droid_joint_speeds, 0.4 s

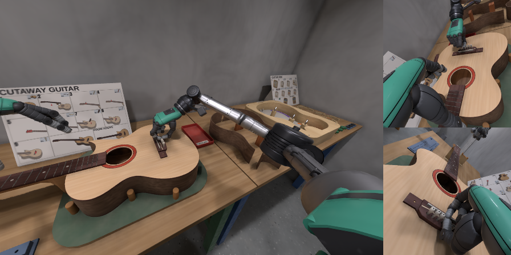R joints 80 45 -63 77 120 -76 -64, 554 -132 980, 0 25 -97, 0 97 25, 0, tips 17 39 106, 19 54 109, 7 44 65, -10 41 58, -21 40 53. L joints 66 51 -28 105 100 -83 -9, 483 154 1102, -6 -27 -96, -53 82 -20, 96, tips 15 12 123, 21 -106 124, 4 -106 125, -13 -107 122, -28 -104 102. Torso joints 231. Base. Camera 146 -42 1303, 74 -41 -54, -45 -89 6

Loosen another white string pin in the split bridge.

[0.01, -0.01, 0.01, -0.01, 0.00, -0.01, 0.01, 1.00, 0.001, 0.004, -0.001, 0.000, -0.004, -0.003, 0.000, 0.000, -0.004, 0.000, 0.002, -0.003, 0.000, 0.001, -0.002, 0.00, 0.00, 0.00, 0.00, 0.00, 0.00, 0.00, 0.00, 0.000, 0.000, 0.000, 0.000, 0.000, 0.000, 0.000, 0.000, 0.000, 0.000, 0.000, 0.000, 0.000, 0.000, 0.000, 0.000, 0.000, 0.000, 0.000]
